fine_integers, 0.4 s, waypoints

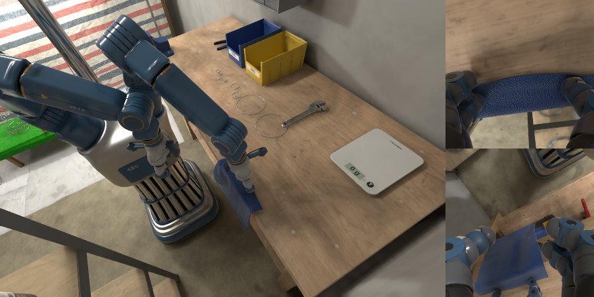R 382 120 102, 0 0 -100, -84 54 0, 50, tips 0 -37 116, 15 36 117, -15 36 118. L 507 314 24, -1 11 -99, 99 -14 -3, 85, tips 0 55 115, 15 -53 117, -15 -52 117. Camera 825 170 642, -58 18 -80, 47 87 -14
38209,11951,10195,15122,-27527,72,5033,0,-3701,11597,1494,3575,11743,-1494,3609,11771,50726,31399,2403,-23061,-19978,-957,8473,0,5514,11541,1481,-5269,11742,-1486,-5168,11683

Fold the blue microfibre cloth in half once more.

38242,11967,10175,15121,-27525,70,5079,0,-3707,11592,1495,3702,11748,-1527,3662,11768,50155,30211,2085,-23030,-19953,-861,8400,0,5400,11580,1573,-5261,11657,-1595,-5159,11769
